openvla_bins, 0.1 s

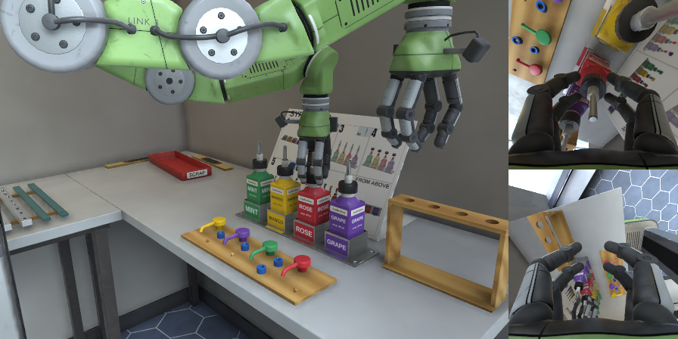R 240 -45 590, 3 96 27, -89 15 -43, 32, tips 18 -24 146, 18 24 146, -18 24 146, -18 -24 147. L 138 13 927, 3 96 27, 37 -26 89, 37, tips 18 27 147, 18 -26 146, -18 -27 147, -18 26 147. Base. Camera 1220, -3 -96 -27

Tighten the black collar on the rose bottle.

128 128 128 128 128 128 65 128 128 128 128 128 128 128 128 128 128 128 128 128 128 128 128 130 129 63 128 125 128 128 131 128 128 131 128 128 125 128 128 128 128
